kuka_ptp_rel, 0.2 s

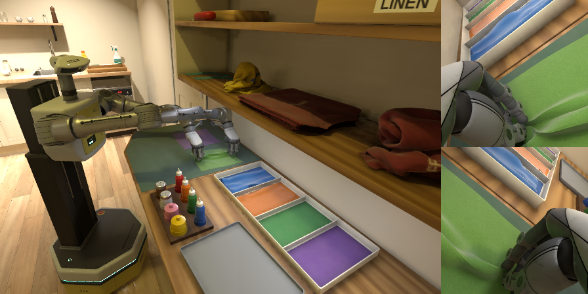R joints 100 14 -93 62 -103 97 -55, 654 52 26, 0 0 -100, 54 -84 0, 0, tips 18 45 133, 26 60 135, 7 58 134, -11 47 60. L joints 69 27 -37 54 75 -71 -31, 835 133 16, 0 -1 -100, -52 85 -1, 0, tips 18 -46 133, 26 -60 135, 6 -54 132, -11 -47 61. Torso joints 580. Base. Camera 796 -1111 699, -2 89 -46, 100 3 2

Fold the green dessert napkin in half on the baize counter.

R: PTP_REL {A1 0.20, A2 0.30, A3 0.08, A4 0.23, A5 0.10, A6 0.11, A7 -0.10}
L: PTP_REL {A1 0.27, A2 0.18, A3 0.10, A4 0.26, A5 0.04, A6 -0.37, A7 0.28}
